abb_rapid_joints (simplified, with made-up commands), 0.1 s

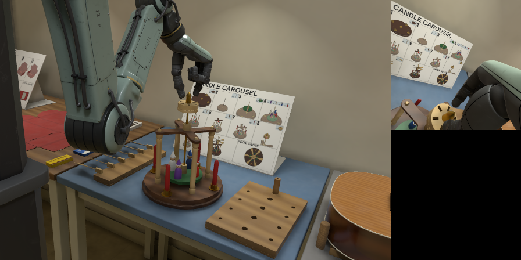R joints -13 5 133 -25 -105 26, 527 36 316, 3 -1 -100, 89 -45 3, 15, tips 20 32 149, 21 80 151, 8 52 81, -13 49 74. Torso joints 780. Base. Camera -276 -415 527, 83 44 -34, 49 -87 7
MoveAbsJ [-13.4,5.4,132.8,-24.9,-105.4,26.5], v10, fine, tool0;
g_MoveTo 15.0;
Set_thumb [20.0,31.9,149.1];
Set_index [20.7,79.5,150.6];
Set_middle [8.4,52.4,81.1];
Set_ring [-13.4,49.3,73.6];
Set_torso [780.0];
Set_base [0.0,0.0,0.0];

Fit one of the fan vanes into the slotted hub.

MoveAbsJ [-13.8,7.6,134.1,-25.5,-108.8,25.1], v150, fine, tool0;
g_MoveTo 16.6;
Set_thumb [20.1,31.0,149.1];
Set_index [20.3,80.5,150.6];
Set_middle [8.4,53.4,86.1];
Set_ring [-13.0,48.7,78.1];
